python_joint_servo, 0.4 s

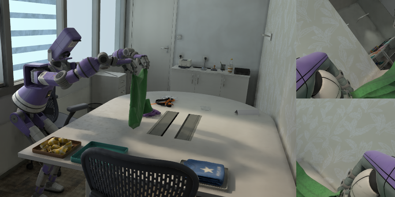R joints 125 32 -51 59 76 -50 -6, 770 -169 441, 53 28 -80, 71 36 60, 0, tips 13 41 124, 22 51 126, 3 50 125, -13 47 122. L joints 132 25 -68 54 87 -40 -6, 780 84 440, 52 -32 -79, -67 42 -62, 0, tips 15 -42 125, 22 -53 126, 4 -48 125, -12 -47 121. Torso joints 330. Base. Camera 1306 -2013 782, -22 94 -26, 97 24 6
right.servo_j([2.175, 0.551, -0.890, 1.024, 1.328, -0.878, -0.112])
right.gripper.move(0.000)
right.move_thumb(0.013, 0.041, 0.124)
right.move_index(0.022, 0.051, 0.126)
right.move_middle(0.003, 0.050, 0.125)
right.move_ring(-0.013, 0.047, 0.122)
left.servo_j([2.302, 0.441, -1.194, 0.936, 1.523, -0.704, -0.106])
left.gripper.move(0.000)
left.move_thumb(0.015, -0.042, 0.125)
left.move_index(0.022, -0.053, 0.126)
left.move_middle(0.004, -0.048, 0.125)
left.move_ring(-0.012, -0.047, 0.121)
torso.move(0.330)
base.move(0.000, 0.000, 0.000)

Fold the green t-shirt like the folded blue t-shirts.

right.servo_j([2.284, 0.375, -0.805, 0.614, 1.445, -0.831, -0.449])
right.move_thumb(0.022, 0.085, 0.096)
right.move_index(0.018, 0.022, 0.110)
right.move_middle(0.005, 0.038, 0.118)
left.servo_j([2.357, 0.315, -1.176, 0.725, 1.483, -0.650, -0.125])
left.move_thumb(0.022, -0.087, 0.096)
left.move_index(0.018, -0.025, 0.111)
left.move_middle(0.006, -0.036, 0.117)
